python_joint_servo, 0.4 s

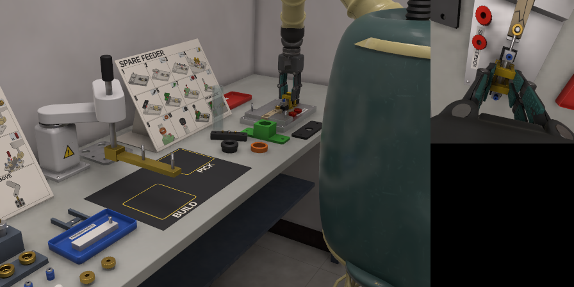R joints 136 12 -43 104 34 -40 24, 583 -654 919, 0 0 -100, 100 -3 0, 35. Torso joints 605. Base. Camera -132 960 1449, 50 -78 -38, -84 -54 0
arm.servo_j([2.377, 0.208, -0.755, 1.823, 0.598, -0.704, 0.420])
arm.gripper.move(0.035)
torso.move(0.605)
base.move(0.000, 0.000, 0.000)

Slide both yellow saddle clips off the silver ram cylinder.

arm.servo_j([2.448, 0.174, -0.805, 1.847, 0.563, -0.761, 0.423])
arm.gripper.move(0.024)
